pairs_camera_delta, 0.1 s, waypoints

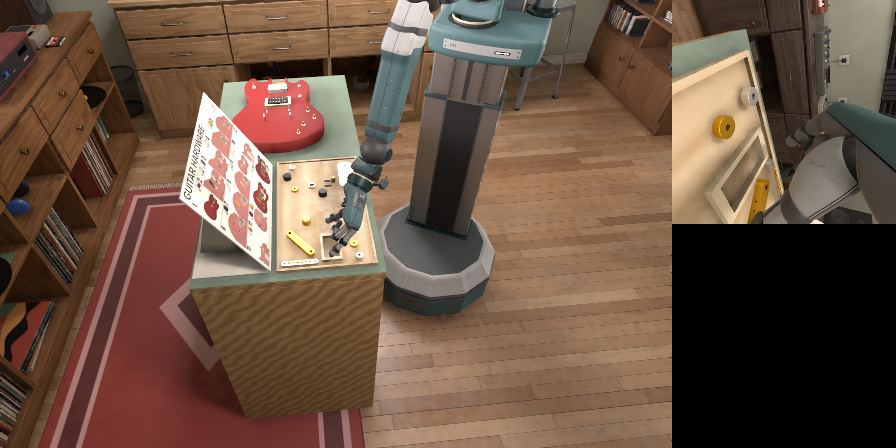R -12 29 1107, -63 58 51, 9 71 -69, 67, tips 15 -9 124, 15 103 125, 6 44 74. Base. Camera 1728, -2 -69 -72

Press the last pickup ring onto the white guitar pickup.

position x=+3 y=+22 z=+20 rotation rx=-0.1 ry=+0.3 rz=+0.1 grip=-1 thumb thumb_x=+0 thumb_y=+0 thumb_z=+0 index index_x=+0 index_y=+0 index_z=+0 middle middle_x=+0 middle_y=+0 middle_z=+0 | base forward=+0 left=+0 turn_left=+0.0
